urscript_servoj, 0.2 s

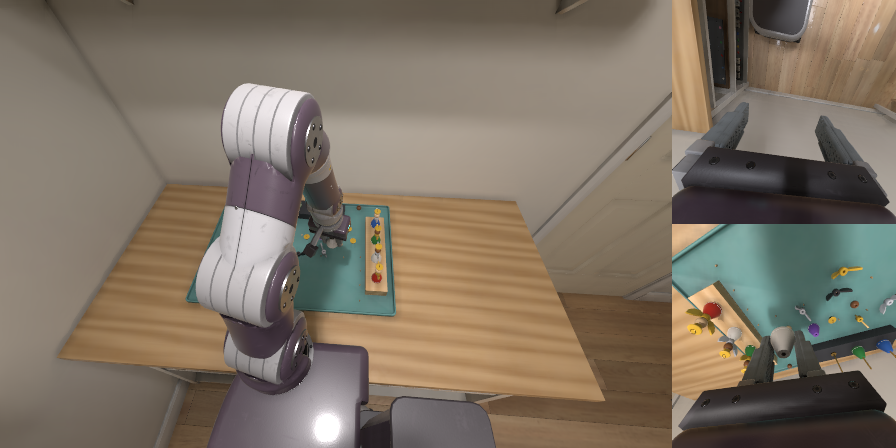R joints 103 10 22 126 0 9 -1, -15 -509 963, -5 -23 -97, 98 -22 0, 31. L joints -16 7 18 101 0 54 16, 403 88 1075, 0 0 -100, 0 100 0, 94. Torso joints 721. Base. Head -86 52. Camera -54 -76 1590, 4 -61 -79, -100 -7 0
servoj([1.8029, 0.1711, 0.3834, 2.1969, 0.0032, 0.1516, -0.0131]) # right
rq_move(171) # right
servoj([-0.2832, 0.1272, 0.3133, 1.7648, 0.0006, 0.9369, 0.2828]) # left
rq_move(0) # left
set_torso([0.721])
set_base([0.000, 0.000, 0.0000])
set_head([-1.4993, 0.9093])

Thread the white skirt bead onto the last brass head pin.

servoj([1.7407, 0.2511, 0.3586, 2.0869, 0.0092, 0.1989, -0.0174]) # right
rq_move(178) # right
servoj([-0.2837, 0.1278, 0.3130, 1.7645, -0.0001, 0.9373, 0.2837]) # left
set_base([0.000, 0.000, 0.0002])
set_head([-1.4970, 0.9087])
